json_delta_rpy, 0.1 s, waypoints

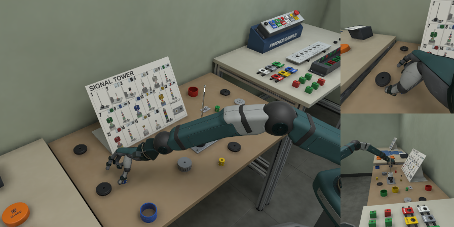R 822 -276 55, 57 29 -77, 45 -89 0, 46, tips 15 5 124, 15 89 125, 6 44 74. Base. Camera 769 405 827, -17 -78 -61, -98 22 1

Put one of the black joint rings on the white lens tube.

{"arm": {"position": {"x": 19.6, "y": 9.3, "z": -19.7}, "rotation": {"roll": -0.1, "pitch": 0.1, "yaw": -0.1}, "thumb": {"thumb_x": 0.0, "thumb_y": 0.3, "thumb_z": 0.0}, "index": {"index_x": 0.1, "index_y": -0.2, "index_z": 0.0}, "middle": {"middle_x": 0.0, "middle_y": 0.4, "middle_z": -0.3}}}
